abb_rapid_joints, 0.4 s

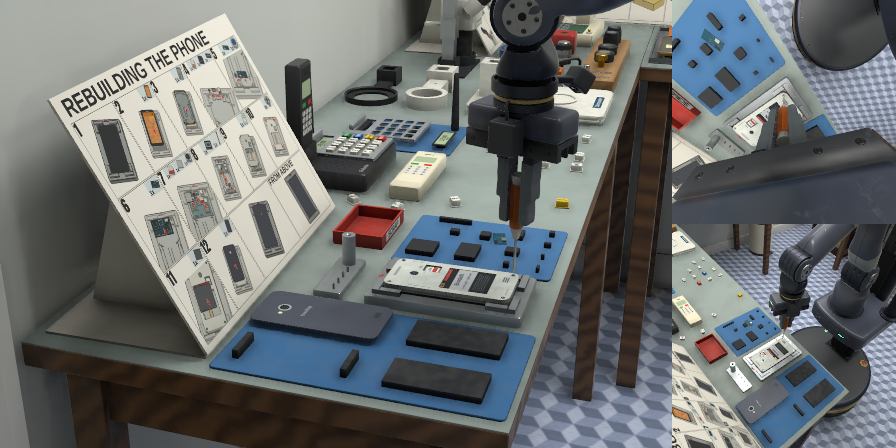R joints 0 18 100 0 62 109, 428 3 101, 0 0 -100, -95 32 0, 13. Torso joints 380. Base. Camera 253 1055 537, 32 -86 -39, -94 -34 -2
MoveAbsJ [-0.3,18.1,99.7,0.1,62.1,109.1], vmax, fine, tool0;
g_MoveTo 13.4;
Set_torso [380.0];
Set_base [0.0,0.0,0.0];

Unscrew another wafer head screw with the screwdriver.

MoveAbsJ [-0.1,18.2,99.5,0.1,62.2,159.9], vmax, fine, tool0;
g_MoveTo 0.0;
Set_base [0.0,-0.2,0.0];
